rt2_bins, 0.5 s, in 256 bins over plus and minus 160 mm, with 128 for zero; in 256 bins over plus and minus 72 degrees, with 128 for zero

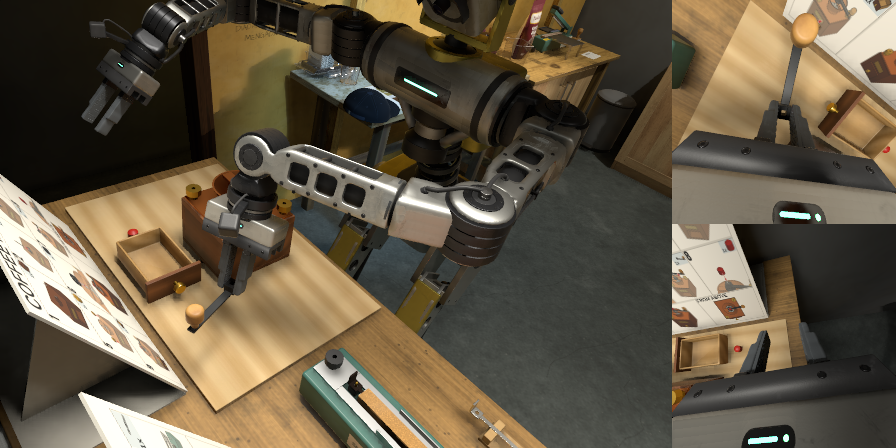R 522 -381 166, 67 0 -74, 0 -100 0, 42. L 517 21 87, 25 8 -96, 32 -95 0, 17. Base. Camera 854 452 643, -63 -49 -61, -70 70 16

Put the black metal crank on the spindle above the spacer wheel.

0 128 128 128 128 128 128 159 117 113 149 128 128 91 254 128 128 128
